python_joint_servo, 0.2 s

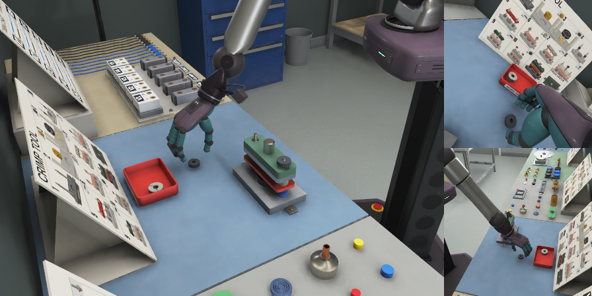R joints -1 63 17 89 19 -6 -41, 626 167 830, -1 0 -100, 91 42 -1, 51, tips 15 14 124, 21 80 126, 4 80 125, -12 80 121, -28 82 109. Torso joints 761. Camera 580 995 1401, -2 -83 -56, -100 5 -4
arm.servo_j([-0.010, 1.099, 0.289, 1.552, 0.327, -0.109, -0.710])
arm.gripper.move(0.051)
arm.move_thumb(0.015, 0.014, 0.124)
arm.move_index(0.021, 0.080, 0.126)
arm.move_middle(0.004, 0.080, 0.125)
arm.move_ring(-0.012, 0.080, 0.121)
arm.move_little(-0.028, 0.082, 0.109)
torso.move(0.761)

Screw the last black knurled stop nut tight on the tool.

arm.servo_j([0.002, 1.128, 0.303, 1.543, 0.317, -0.134, -0.709])
arm.move_thumb(0.014, 0.014, 0.124)
arm.move_middle(0.004, 0.079, 0.125)
